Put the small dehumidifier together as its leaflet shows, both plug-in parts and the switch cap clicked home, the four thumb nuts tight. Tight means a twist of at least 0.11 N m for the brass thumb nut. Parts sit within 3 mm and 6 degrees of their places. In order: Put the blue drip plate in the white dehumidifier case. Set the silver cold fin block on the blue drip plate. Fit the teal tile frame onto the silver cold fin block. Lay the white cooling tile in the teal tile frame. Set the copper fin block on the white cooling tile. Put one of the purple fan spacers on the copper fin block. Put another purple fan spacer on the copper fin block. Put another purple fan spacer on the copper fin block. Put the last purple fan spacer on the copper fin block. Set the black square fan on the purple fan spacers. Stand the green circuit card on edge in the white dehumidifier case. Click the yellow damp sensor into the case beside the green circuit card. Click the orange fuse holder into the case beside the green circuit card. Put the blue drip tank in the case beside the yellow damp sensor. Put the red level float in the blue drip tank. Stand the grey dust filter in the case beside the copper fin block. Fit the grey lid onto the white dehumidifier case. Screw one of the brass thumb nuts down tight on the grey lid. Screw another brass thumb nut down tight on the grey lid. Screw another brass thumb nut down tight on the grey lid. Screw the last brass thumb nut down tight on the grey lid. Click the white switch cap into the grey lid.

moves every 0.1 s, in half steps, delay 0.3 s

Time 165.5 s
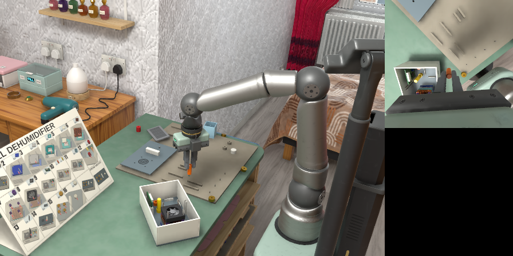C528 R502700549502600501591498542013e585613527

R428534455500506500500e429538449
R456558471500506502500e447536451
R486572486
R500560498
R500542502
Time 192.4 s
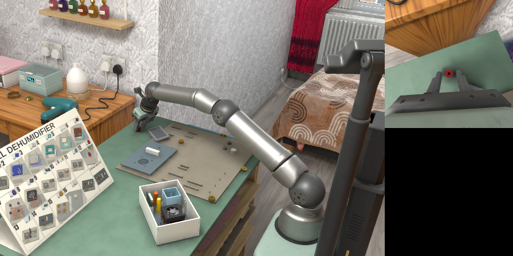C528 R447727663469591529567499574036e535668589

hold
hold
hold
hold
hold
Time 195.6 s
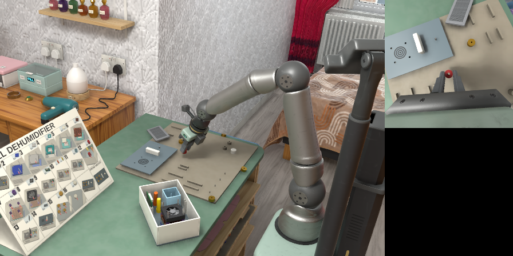C528 R500720608469590530568499574019e579616548

hold
hold
hold
hold
R500510500
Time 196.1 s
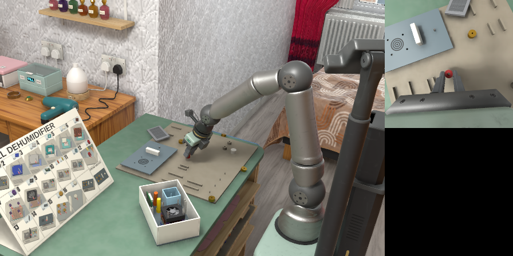C528 R502722605470591529568499573019e580615547

R500518502
R500516502
R500510502
hold
R500502500500500500515
hold
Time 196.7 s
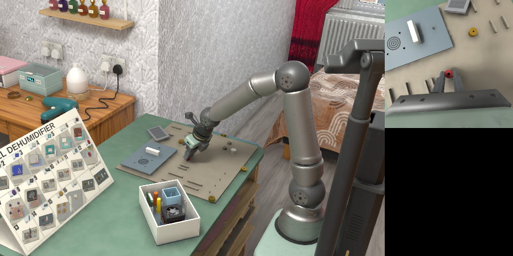C528 R502725605470591529568499573019e578616548

hold
hold
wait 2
R500498500495500493500
R500496500488500486500
R500496500481500479500
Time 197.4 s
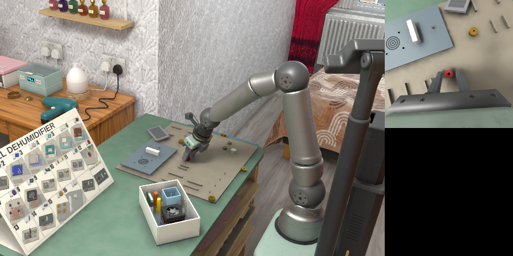C528 R502726606469591529568499573034e578616548

R500494500478500474500
R500496500476500472500
R500496500478500474500
R498498500483500481500
R498500500488500486500
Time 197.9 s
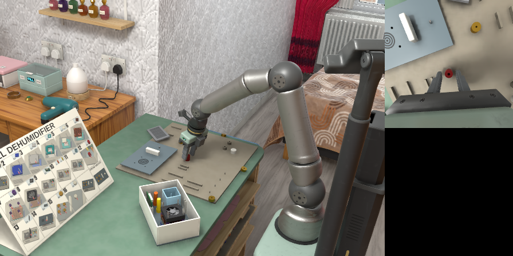C528 R502725606486598515568499574034e574618553

R500500502491500491500
R500500502
hold
hold
R500500500500500498476
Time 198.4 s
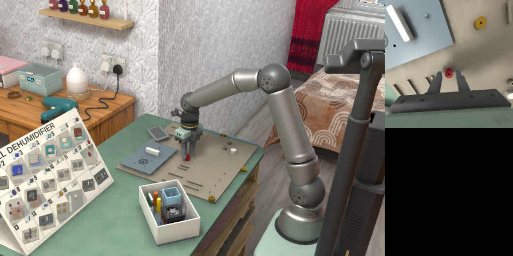C528 R502725606501600501567499574034e567622559

hold
hold
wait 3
R500482500
R499462496
R497446481500506502500
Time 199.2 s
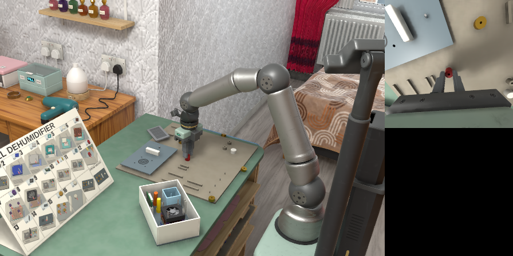C528 R502724606501600501567498574019e566622559

R493440465500512500500
R489444442500514500500
R487460423500514500500
R490474422498512500500
R488484429498512500500
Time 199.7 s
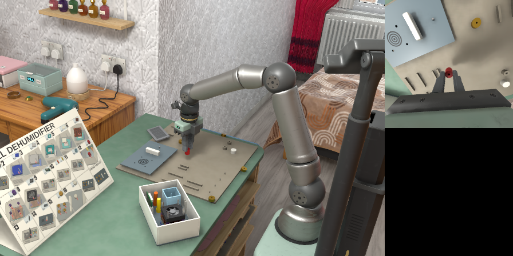C528 R501714602501600501571498571019e570619554

R490494448500510500500
R493498465500506500500
R498500484
hold
R500500500
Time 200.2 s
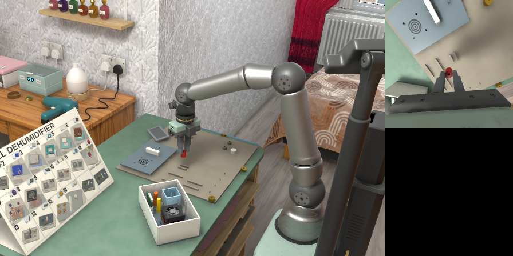C528 R498707583501600501579498562019e575616546

hold
R499500496
R497496479500504500500
R496492457500508500500
R492490432500512500500
R487490413500514500500
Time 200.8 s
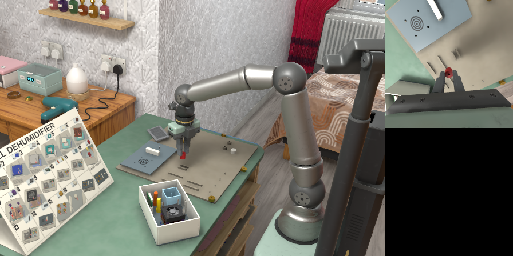C528 R497707581501600501579499561019e575616545

R486490407500514500500
R486490405498516500500
R486490407498516500500
R486494407500516500500
R489508413500514500500
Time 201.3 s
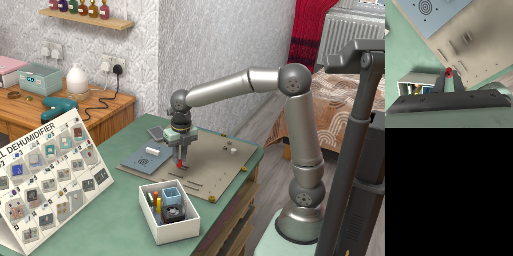C528 R495704561501600501586499552019e578615540

R489520426498512500500
R491524452498510500500
R495524477500506500500
R499518492500504500500
R499512496
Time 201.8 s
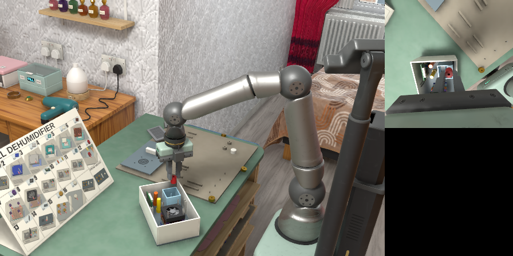C528 R491705537501600501592498539019e576615536

R500506498
hold
hold
hold
hold
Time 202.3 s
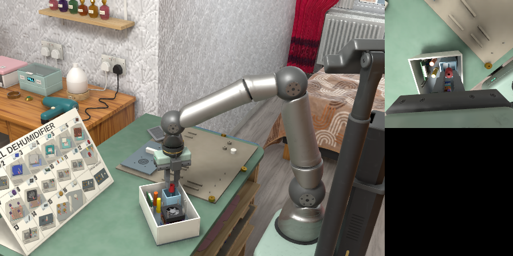C528 R490709534502600500594498535019e574616535

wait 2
R498506500500500502500
R498510500
R500514500
R500518500
R500530498
R498540498
R500540500
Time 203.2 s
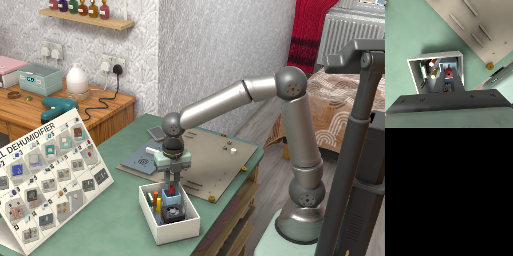C528 R490711534501600500593499535019e573616535

R500534500
R500524500
R500514500
R500506500
hold
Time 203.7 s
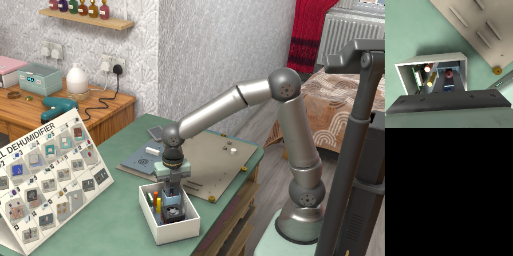C528 R490721534501600500593499536019e569617536

hold
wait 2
R500500500500500500515
R500500500500500500504
hold
hold
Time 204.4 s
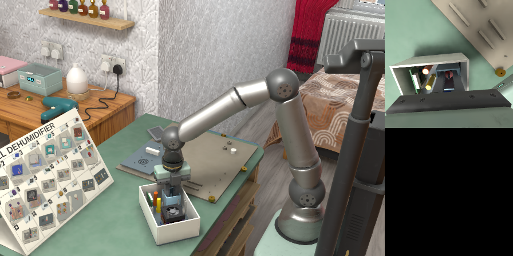C528 R490723534501600500593499536019e568618536

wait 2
R500480500
R500458500
R500448500
R499450508
R494454540504500499500
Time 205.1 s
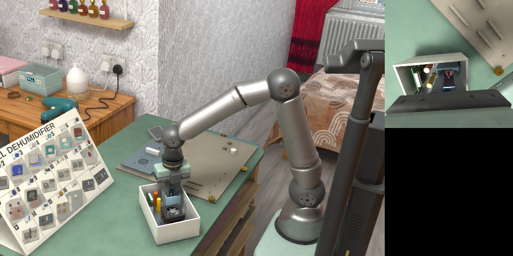C528 R490720534501600500593499535023e569617536

R487464571506498499540
R480482592506498499540
R479496602507498497540
R478504606509498497525
R480506606508498499500
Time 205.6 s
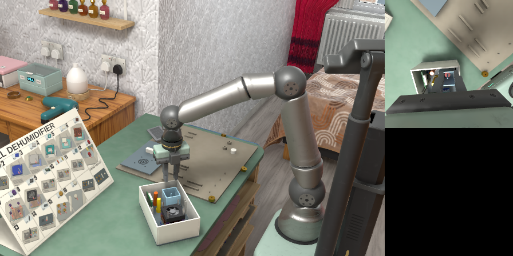C528 R488707545501600503593498536039e573616537

R478506606508498499500
R476506606508498499500
R476506604508498499500e468520540
R480504606508496499500
R482506608509498497500
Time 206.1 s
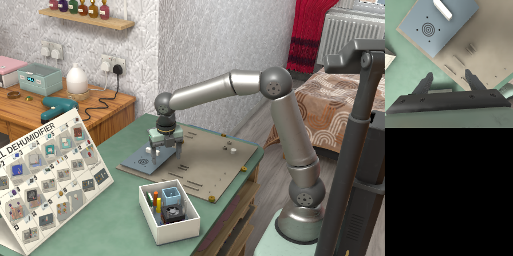C528 R482709574503599510592493538080e565620544

R480508608509498497500
R477508610508498499500
R478508608510498500500
R476508606510498500500
R476506604508498499500
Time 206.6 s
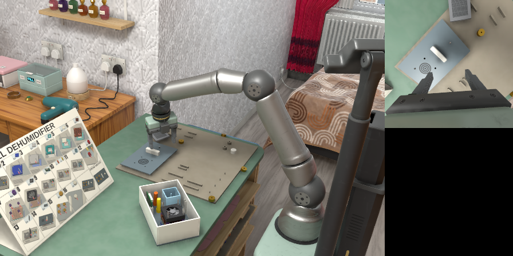C528 R477710604505598517591488539080e555627556

R479506602508498499500
R481508600508498499500
R479510596508498499500
R480514590508498499500
R486516569506498499500
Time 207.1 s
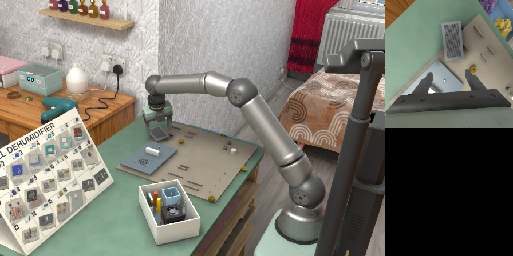C528 R471712633506597525590484540080e545639569

R493514545504498499500
R496512524
R499510508502500500500
R500504502
hold
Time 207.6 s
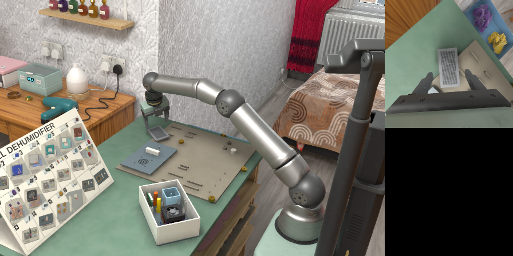C528 R468716652507595530589481541080e537655580

R500500500
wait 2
R499518506
R498534512
R500542516
R500536516500500502500
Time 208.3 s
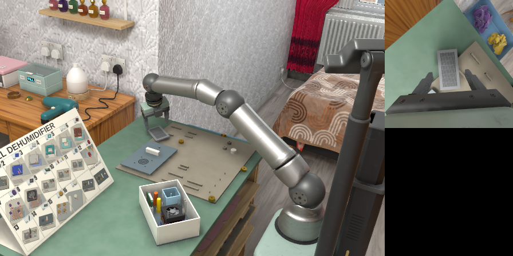C528 R468717653507595530589481541080e537655580

R500528512
R501518506
R502514502
R502510500
hold
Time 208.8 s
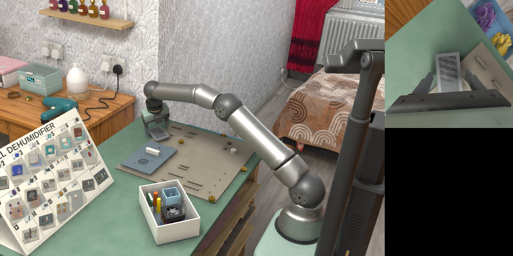C528 R468726656506595530589481541080e536660583

R500500500
R500500500500500500475
hold
hold
hold
hold
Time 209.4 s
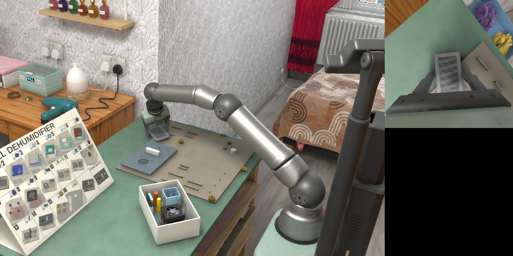C528 R468728657506595530589481541069e536660583

hold
R500484500
R500466500
R500448498500496500500
R501436496498494500500
R501438480496490499500
R503454464494486499500
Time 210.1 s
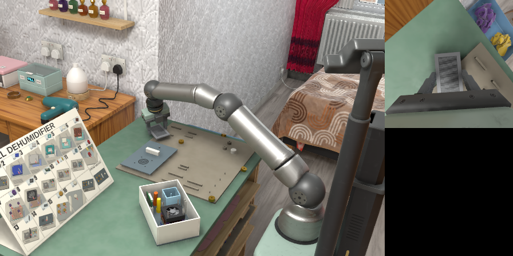C528 R468724657506595530589481541063e536659583

R506470462496486499500
R504484470498490500500
R502494484
R501498496498500500500
hold
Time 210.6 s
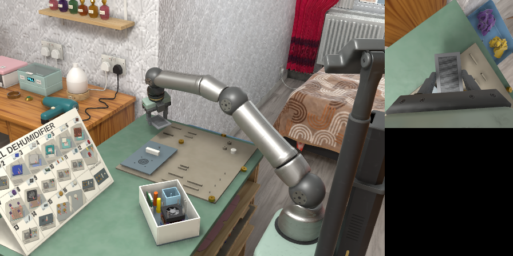C528 R469710650503596528585483550063e540651579

hold
R504494474498492500500
R508488445496484499500
R513482417494478501500
R515488401492474501500e548436461
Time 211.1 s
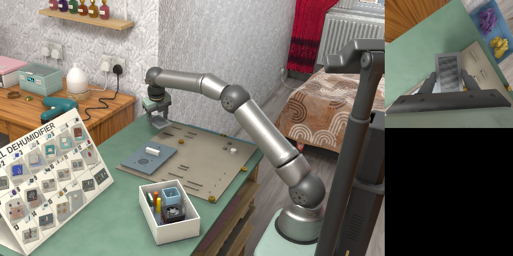C528 R469710648503596527584483552063e541649579

R518490392492472501500
R519494390492470501500
R519494388492470501500
R520494392492470501500
R518492392494470501500
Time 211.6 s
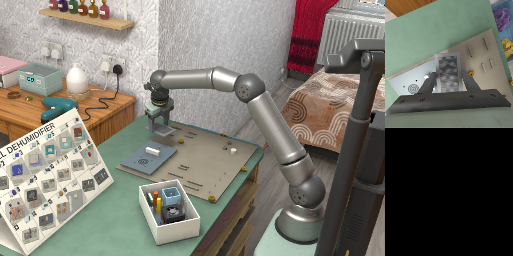C528 R472707625497598522571487569063e552634568

R519490390493470503500
R519492388493470503500
R519496390493472503500
R518496394495472503500
R522496396495470505500
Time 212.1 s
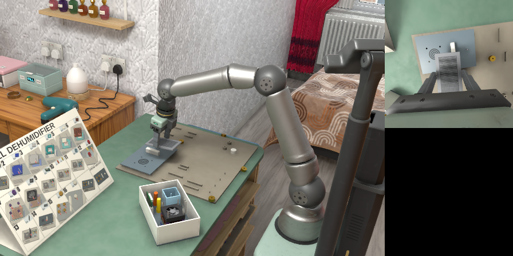C528 R477705594490598514548493588063e565622555

R520492396495470505500
R516490397495470505500
R514490397495470505500
R516492397497470508500
R516494393497470508500
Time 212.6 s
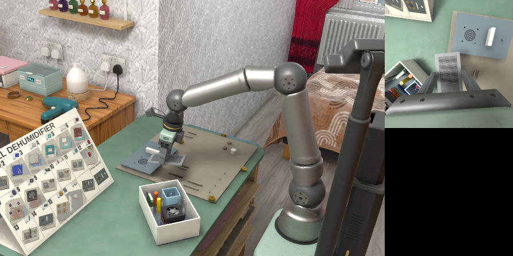C528 R482703564482598506521498598063e576616544

R516494391497472508500
R514494391499472508500
R514494393499470510500
R515498399499472510500
R514500407499474508500
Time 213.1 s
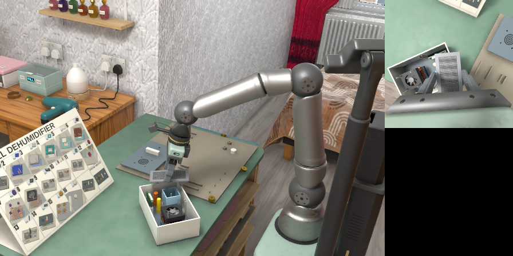C528 R486701534475597497493501600063e585613536

R511504427499480506500
R507508453499488506500
R506508475499492504500
R503508490
hold
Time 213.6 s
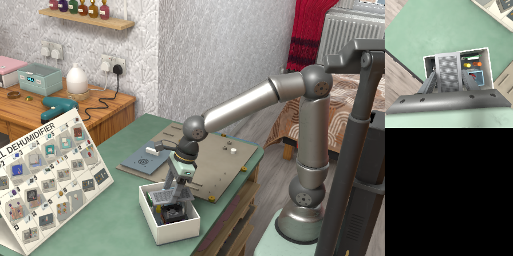C528 R489701508469595490468500595063e590612531

R500502500
hold
hold
hold
R500504500503498496500
R502510500503498494500
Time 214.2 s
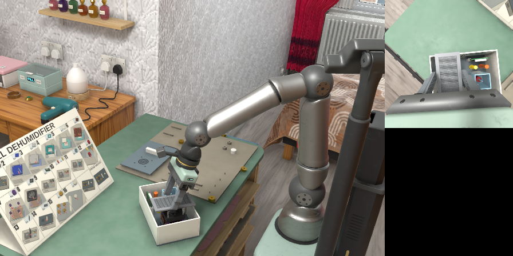C528 R490703505468594489465499594063e590612531

R502512500503498494500
R502510500
hold
R500502500500500500514
R500500500500500500513
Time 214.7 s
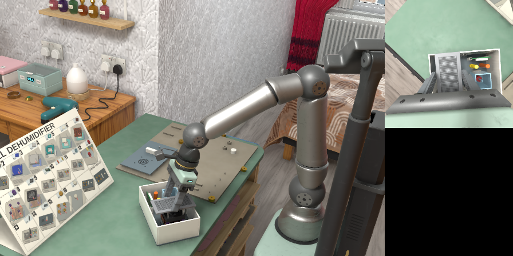C528 R490705505471595490464499593063e588612531

R500500500
hold
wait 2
R500484500502502500500
R500470500506502501500
R502472498516502502500
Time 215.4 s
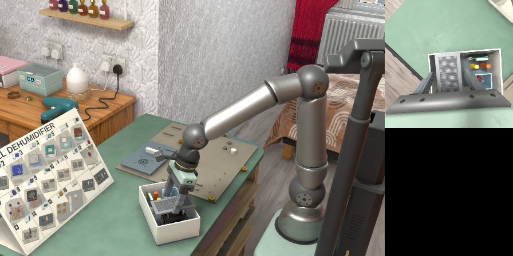C528 R491705505471595490464499593076e587612532

R502482498525504506460
R505488495533504507460
R507492493535506507460
R507498491535506507477
R508502489535506507500
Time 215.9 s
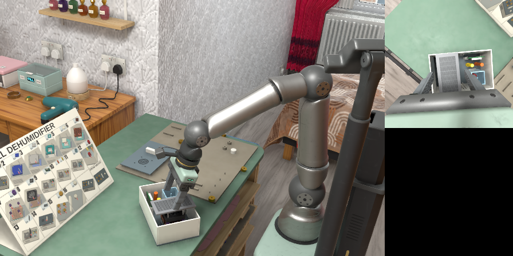C528 R491700504469595502466487593066e590612530

R506504487535506507500
R506502487535506507500
R506502489535504509500
R508504489535504509500
R508506489535506507500
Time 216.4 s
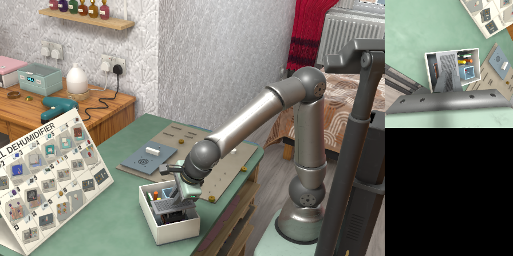C528 R493699501464587535473455585013e583613528

R508506487535506507500e437522478
R508504489535506509500e437526474
R506504489535506509500
R506506489535504507500
R506508489535504507500
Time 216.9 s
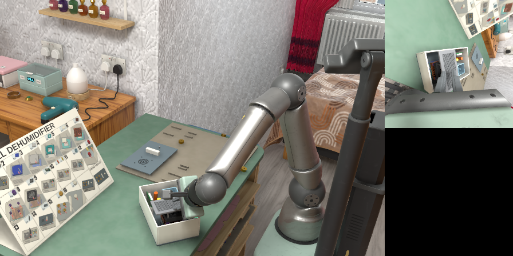C528 R495700498461567563481427566013e568618524

R505508491535506509500
R503510490535506509500e461536448
R503510492533504509500e474534442
R505512493533504509500e481534438
R505512495533504509500e485534437
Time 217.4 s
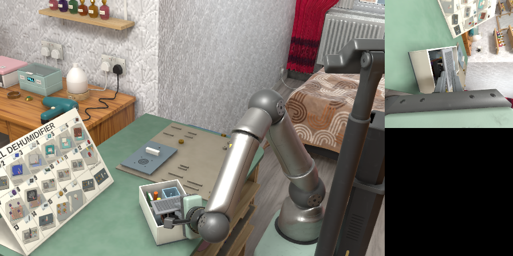C528 R496702495460539583490408538013e553626513

R505512497531504509500e491534442
R502510498523504506500e494526457
R500506500516502502500e497518469
R500504502510500501500
R502502502506500503500e506506485
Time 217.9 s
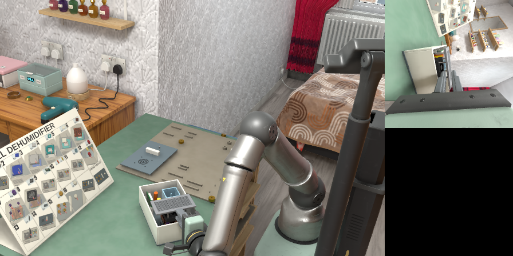C528 R498706493462508592499400508013e548636497

hold
hold
hold
hold
hold
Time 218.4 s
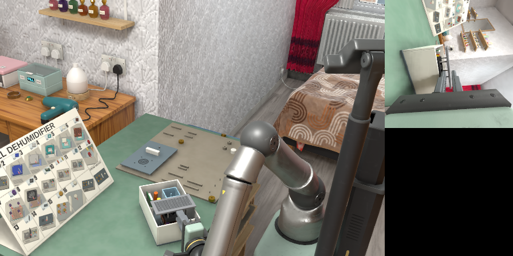C528 R498707493463498593502400499013e549638491

R494500513e508494499
R488500526e514490498
R487500530e512490500
R488500526e510492501
R491500517e509496497
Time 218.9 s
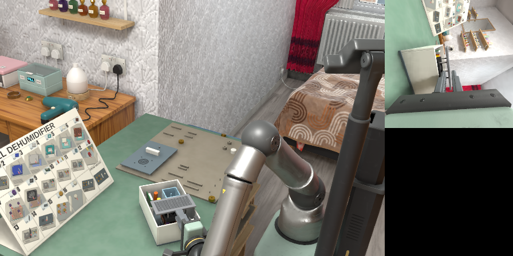C528 R497707495463498593501400499013e549638491

R495500509e509498495
R497500506
hold
hold
R502500500500500498487
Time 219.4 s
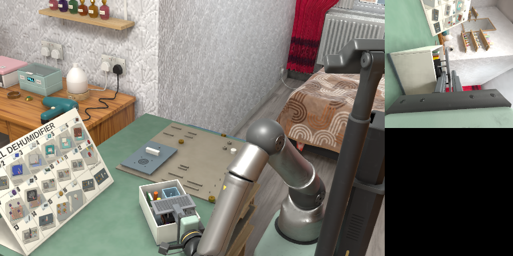C528 R494707500463498593502400499013e552636491

hold
R500500500
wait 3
R500484500e516490498
R500468500496500499500e532478501
R500470500485500492500e534468519
